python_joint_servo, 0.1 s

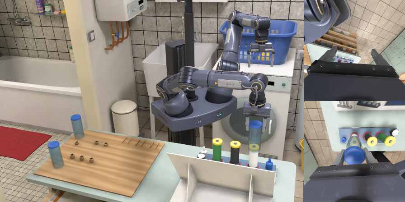R joints -4 58 41 49 -51 93 -100, 602 -64 251, 0 0 -100, -71 -70 0, 57. L joints -32 -31 -16 116 -24 88 -19, 248 281 353, 16 -11 -98, 56 83 0, 110. Torso joints 589. Base. Camera 1595 -1024 1125, -80 37 -47, 46 89 -8
right.servo_j([-0.071, 1.009, 0.718, 0.862, -0.883, 1.631, -1.740])
right.gripper.move(0.057)
left.servo_j([-0.555, -0.541, -0.276, 2.029, -0.414, 1.544, -0.327])
left.gripper.move(0.110)
torso.move(0.589)
base.move(0.000, 0.000, 0.000)

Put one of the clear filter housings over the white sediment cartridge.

right.servo_j([-0.049, 1.024, 0.752, 0.881, -0.915, 1.623, -1.862])
right.gripper.move(0.047)
left.servo_j([-0.555, -0.541, -0.275, 2.028, -0.414, 1.546, -0.326])
